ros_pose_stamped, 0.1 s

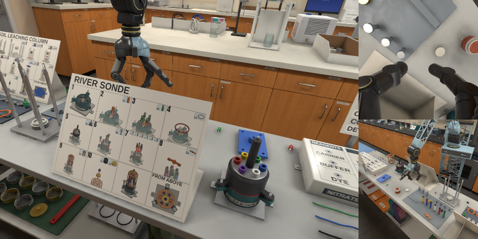R 695 -192 184, 0 0 -100, 43 -90 0, 36, tips 0 -31 175, 30 124 157, 0 29 178, -30 125 157. Base. Camera 3 -413 480, 86 6 -51, 11 -99 6
pose: {position: {x: 0.6952, y: -0.1919, z: 0.1839}, orientation: {x: 0.976, y: 0.218, z: -0.002, w: 0.002}}
gripper: {position: 0.0364}
thumb: {thumb_x: 0.0000, thumb_y: -0.0308, thumb_z: 0.1755}
index: {index_x: 0.0303, index_y: 0.1244, index_z: 0.1571}
middle: {middle_x: 0.0000, middle_y: 0.0288, middle_z: 0.1780}
ring: {ring_x: -0.0303, ring_y: 0.1247, ring_z: 0.1568}
base: {forward: 0.0000, left: 0.0000, turn_left: 0.000}

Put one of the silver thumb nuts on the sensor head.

pose: {position: {x: 0.6990, y: -0.1401, z: 0.1763}, orientation: {x: 0.972, y: 0.235, z: -0.002, w: 0.002}}
gripper: {position: 0.0365}
thumb: {thumb_x: 0.0000, thumb_y: -0.0315, thumb_z: 0.1753}
index: {index_x: 0.0303, index_y: 0.1245, index_z: 0.1571}
middle: {middle_x: 0.0000, middle_y: 0.0287, middle_z: 0.1780}
ring: {ring_x: -0.0303, ring_y: 0.1241, ring_z: 0.1574}
base: {forward: 0.0001, left: 0.0000, turn_left: 0.000}
